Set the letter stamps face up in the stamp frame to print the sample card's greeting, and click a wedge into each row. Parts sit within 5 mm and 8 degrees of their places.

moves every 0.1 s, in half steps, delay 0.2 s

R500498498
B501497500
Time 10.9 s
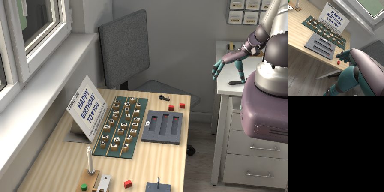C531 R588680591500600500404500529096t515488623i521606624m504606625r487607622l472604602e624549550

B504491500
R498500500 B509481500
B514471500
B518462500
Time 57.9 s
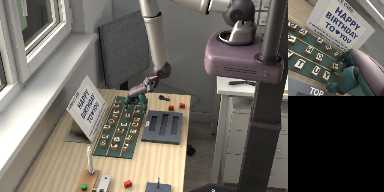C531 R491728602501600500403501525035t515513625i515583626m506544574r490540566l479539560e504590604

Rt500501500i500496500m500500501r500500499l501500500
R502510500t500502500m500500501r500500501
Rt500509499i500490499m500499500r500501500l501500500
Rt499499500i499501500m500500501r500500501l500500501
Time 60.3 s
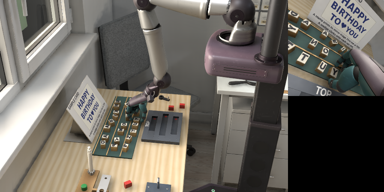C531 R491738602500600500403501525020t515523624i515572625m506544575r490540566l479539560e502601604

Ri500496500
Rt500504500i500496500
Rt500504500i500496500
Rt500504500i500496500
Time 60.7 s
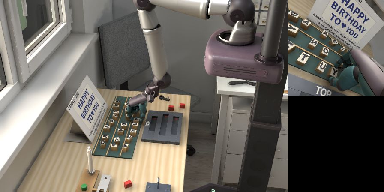C531 R491738602501600500403501525015t515526624i515568625m506544575r490540566l479539560e502601604

Rt500499500i499500500
Rt500505499i500495499m500500499r500500499l500500499
Rt501510497i501490497m500500497r500500497l500500497
Rt501514496i502486496l501500497
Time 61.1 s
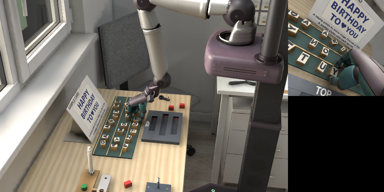C531 R491738602500600500403501525013t515527624i515567625m506544575r490540566l479539560e502601604

Rm500500497r500500497
Rt501514496i502487496m500500497r500500497l501501497
Rm500500497r500500497
Rm500500497r500500497
Rm500500497r500500497l500500498
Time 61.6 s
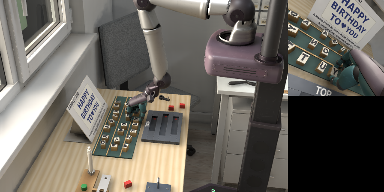C531 R491738602501600500403501525010t515529624i515565625m506544570r490540562l479540556e502601604

hold
R502498500m500500497r500501497l500500498
R502492500
R502482502m500500497l500501498
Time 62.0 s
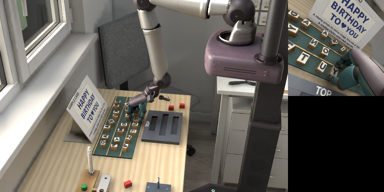C531 R491738602501600500403501525010t515529624i515565625m507544567r491540559l479540553e502601604

R502470502
R502458502m500501498r499501499
R507446497
R516440491500496500500
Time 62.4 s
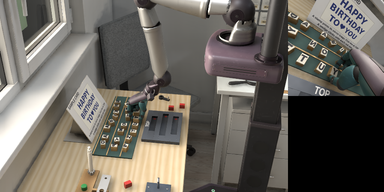C531 R491735602500600500403500525011t515529624i515565625m507544564r490541557l479541551e503597605

R537448474500492500500r500501499l500501499
R558464457500490500500
R573480444500488500500
R578494436500488500500
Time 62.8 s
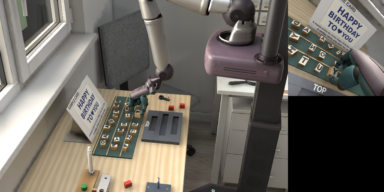C531 R496727599500600500402500522011t515529624i515565625m507545563r490542556l478542551e503590603

R571510443500488502500
R557526453
R538540470500494500500
R519546483
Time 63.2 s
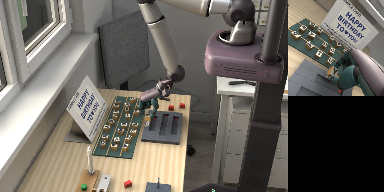C531 R507727590500600500401500516011t515529624i515565625m507545563r490542556l478542550e502595600

R507542493
R504534499
hold
hold
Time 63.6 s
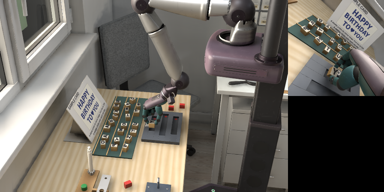C531 R509734588500600500401500515011t515529624i515565625m507545563r490542556l478542550e501603598

hold
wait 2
R502502500
R502504500500498500500
R502506500
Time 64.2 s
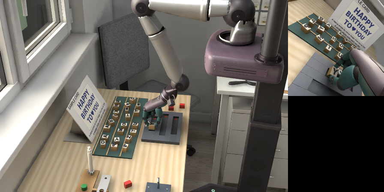C531 R509735588500600500401500515011t515529624i515565625m507545563r490542556l478542550e501605599

R502508500
R500508500
R500510500
R500510498
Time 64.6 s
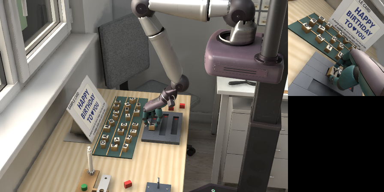C531 R509736588500600500401500514011t515529624i515565625m507545563r490542556l478542550e501606598

R500512498
R500510498500500502500
hold
R500504500
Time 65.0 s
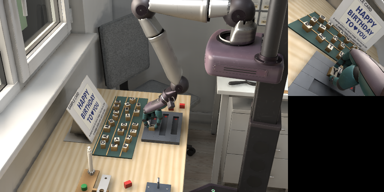C531 R509738588501600500401501514011t515529624i515565625m507545563r490542556l478542550e501608598

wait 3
Rt500514496r500501500
R502502498t500510498i502490498
Rt500504499i501497499r499500500
Rt500499500i500501500r500499500
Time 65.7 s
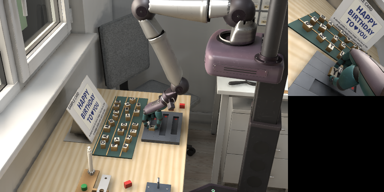C531 R509739588500600500401500514012t515528624i515565625m507545563r490542556l478542550e501608598

R502502498t500497500i499503500
Rt500495500i499505500
Rt501493500i500507500m500499505r500499504l500498503
Rt501493500i500508500m500500506l500499503
Rt501493501i501507501m500500506r500499507l501498506
Rt500494501i500505501m500500506l501499503
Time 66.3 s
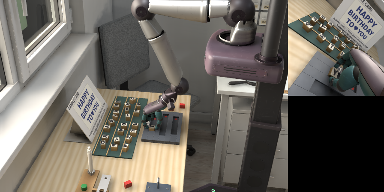C531 R508739587500600500401500514019t515524624i515571625m507545565r490541558l478541552e501608598

Rt500498501m500499506r500499506l501499506
Rt500506499i500496499m500499504r500500503l500500503
Rt501512498i501489498m500499499r500500499l500500501
Rt501516497i501485497m500500497l501500497
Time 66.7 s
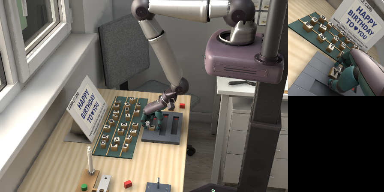C531 R508739587500600500401500514025t515520625i515575625m507544573r490540565l479539558e501608598

Rm500500497r500500497l501501497
Rt499492502i499506502m500500502r500500502l500500502
R502498500t499490502i499508502r500500502
R502492500t499489502i499509502l500500502
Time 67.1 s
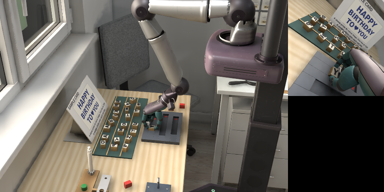C531 R509739587500600500401500514011t516529623i516566624m507544571r490540562l479540556e501609598

R504482501t499491501i499507501r500500502l500500501
R502468500t500496500i500502500
R498456498500498500500t500501499i500498499
R492452490500488500500t501504499
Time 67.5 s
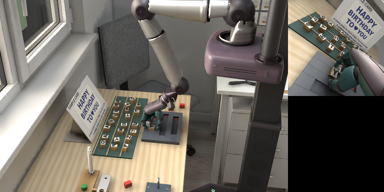C531 R509737587500600500401500514027t514518625i515575626m507544574r490540565l479539559e501606598

R483456479500478500500
R477468470500466500500
R474482465500456500500t500501500
R472492463500452500500
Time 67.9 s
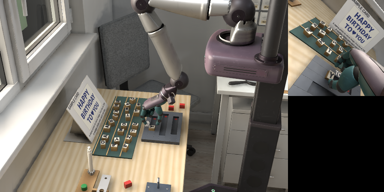C531 R507730585500600500400500507023t515521624i515573625m507544574r490540566l478539559e500598596

R470496462500450500500
R468498462500450500500
R468498462500448500500
R468498460500448500500
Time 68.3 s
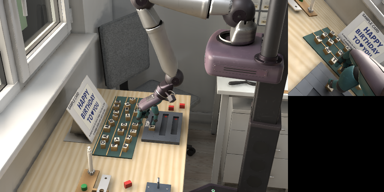C531 R502729579500600500402500482022t515521624i515573625m507544574r490540566l478539559e500595592

R468498460498448500500
R468498462498450500500e500484486
R468498462498450500500
R468498462500450500500
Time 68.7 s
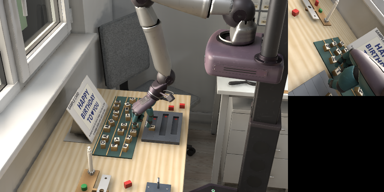C531 R496729572500600500412500452022t515521624i515573625m507544574r490540566l478539559e500592589

R468496462500450500500
R468496462500450500500
R468498462500448500500
R468498462500448500500
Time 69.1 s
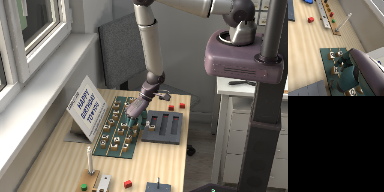C531 R491729567500600500426500433022t515521624i515573625m507544574r490540566l478539559e500590587

R468498464500448500500
R468498464500450502500
R468502462500452502500
R472512463500464500500
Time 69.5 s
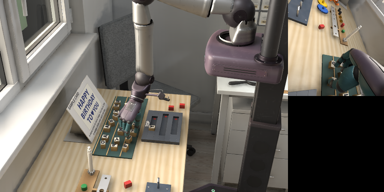C531 R486729560500600500448500415022t515521624i515573625m507544574r490540566l478539559e500589586

R475522467500478500500
R483528479
R492528488
hold
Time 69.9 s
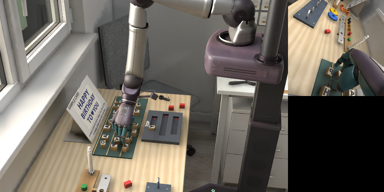C531 R481731555500600500465500406022t515521624i515573625m507544574r490540566l478539559e499593582

R502510498
hold
hold
hold
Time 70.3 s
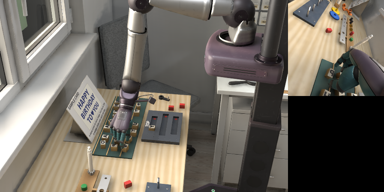C531 R481734554500600500466500406022t515521624i515573625m507544574r490540566l478539559e499595582

R504504503
R504508503
R504512503
R504514503
R504514503
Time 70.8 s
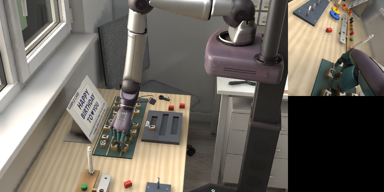C531 R481735554500600500465500406022t515521624i515573625m507544574r490540566l478539559e499597582

R502512502
hold
R502504500
hold
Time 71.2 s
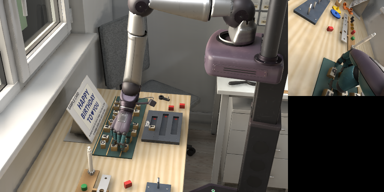C531 R481737554500600500465500406022t515521624i515573625m507544574r490540566l478539559e498599582

Rt500505500i500496500
hold
Ri500496500
Rt500504500i500496500
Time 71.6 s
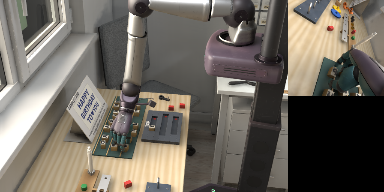C531 R481738554500600500465500406020t515523624i515571625m507544574r490540566l478539559e498599582

Rt500504500i500496500
Rt500504500i500496500
Rt500504500i500496500
Rt500503499i501497499r500500499
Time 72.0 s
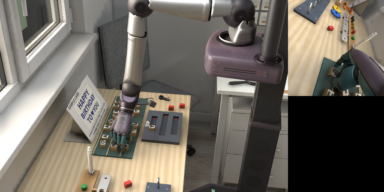C531 R481738554500600500465500406012t515528624i515567625m507544574r490540566l478539559e498599582

Rt500508498i501492498m500500498r500500497l501500498
Rt501513496i502487496m500500497
Rt501513496r500500497l501500497
Rt501514496i502487496m500500497r500500497
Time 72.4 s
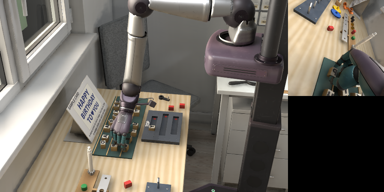C531 R481738554500600500465500406011t515529624i515566625m507544572r490540564l479539558e498599582

Rm500500497r500500497l500500498
Rm500500497r500500497l500500498
Rm500500497r500500497l500500498
hold
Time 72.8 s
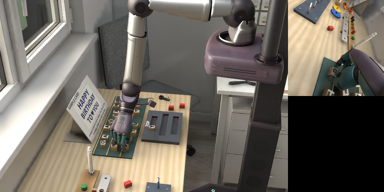C531 R481738554500600500465500406010t515530624i515565625m507544568r490540560l479539555e498599582

Rm500500497r500501497l500501498
R502496502
R502490502m500500497l500501498
R502480502
R502468502m500501498r499501499l500501499
R503456505
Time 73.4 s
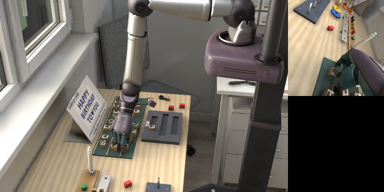C531 R481737554500600500465500406010t515530624i515565625m507544564r491541557l479541552e499598582

R510446512
R519442521500504500500t502513496r500502499l500501499
R525454531498516500500
R530470538498530500500
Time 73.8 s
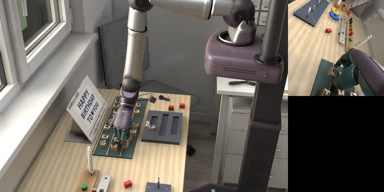C531 R482729555500600500465500406011t515530624i515565625m507545563r490542556l478542551e499591583

R532486540498540500500
R534494540500546500500
R534498540500548500500
R534500540502550498500
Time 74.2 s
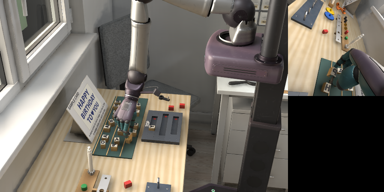C531 R485726560500600499451499413011t516530624i515565625m507545563r490543556l478542551e501587588

R533500542502550500500
R533500542500550500500
R533500544500550500500
R533498544500550500500
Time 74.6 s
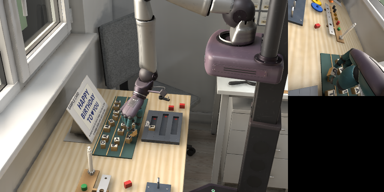C531 R490726566500600500430500429011t516530624i515565625m507545563r490543556l478542551e501587591

R533498544502550500500
R535498545502548500500
R533498544502548500500
R533498544500548500500
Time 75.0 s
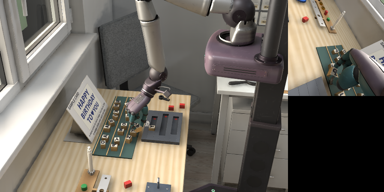C531 R495726573500600500413500450011t516530624i515565625m507545563r490543556l478542551e501588593

R531498542500550500500
R532498540500550500500
R532498540502550500500
R531498542502550500500
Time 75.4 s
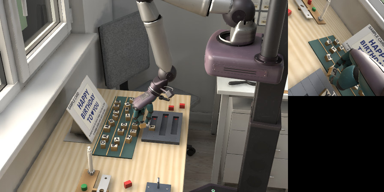C531 R500726580500600499402500478011t516530624i515565625m507545563r490543556l478542551e501590596

R533500542502550500500
R535502543500546500500
R539512547500536500500
R538524549
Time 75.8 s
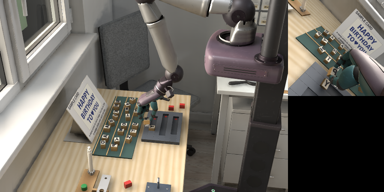C531 R504726586500600500400500502011t516530624i515565625m507545563r490543556l478542551e502593599

R530538540
R518544523500504500500
R509542508
R504534501
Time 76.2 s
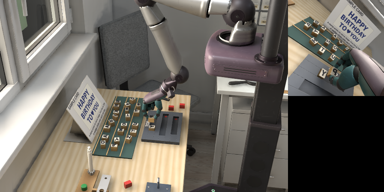C531 R509730593500600500401500514011t516530624i515565625m507545563r490543556l478542551e502600604

R502522500t500513496i502487496
hold
R502504500
hold
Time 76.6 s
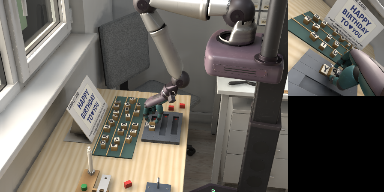C531 R510735593500600500401500515011t516530624i515565625m507545563r490543556l478542551e502604604

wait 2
R502500500500502500500
hold
R502502500
R502504498500502500500
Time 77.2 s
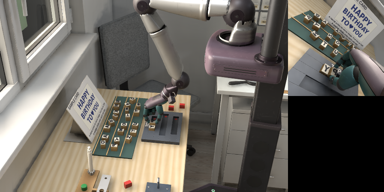C531 R510735593500600500401500515011t515530624i515565625m507545563r490543556l478542551e502605604

R502508498
R503508496
R501508496
R501508496
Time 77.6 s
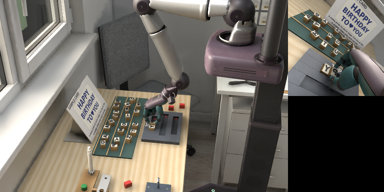C531 R510736593500600500401500516011t515530624i515565625m507545563r490543556l478542551e502606604

R501508496
R501506496
hold
hold
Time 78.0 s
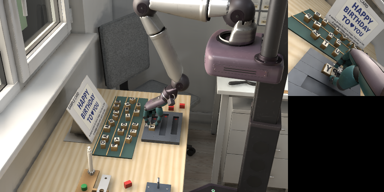C531 R510738592500600500401500516011t515530624i515565625m507545563r490543556l478542551e502607604

hold
R502500500
R502502500t501510498i501490498
Rt500503499i500497499
Rt500499500i500501500
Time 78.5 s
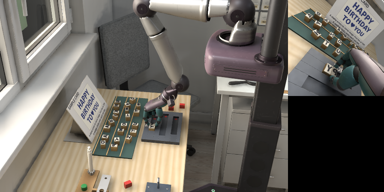C531 R510738592500600500401500516011t515530624i515565625m507545563r490543556l478542551e502607603

Rt500497500i500503500
Rt500495500i500505500
Rt500493500i500506500m500499505r500498504l500498503
Ri500504500m500498507r500499503l501497505
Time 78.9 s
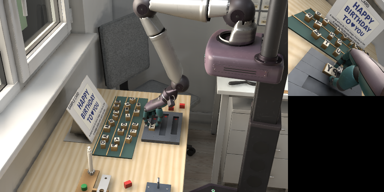C531 R510738592500600500401500516015t515526624i515568625m507545563r490543556l478542551e502608603

Rt500497500m499499509r500498507l501497505
Rm499500506r500500504l501499505
Rm499501504r500500504
Rr500500502l500500503
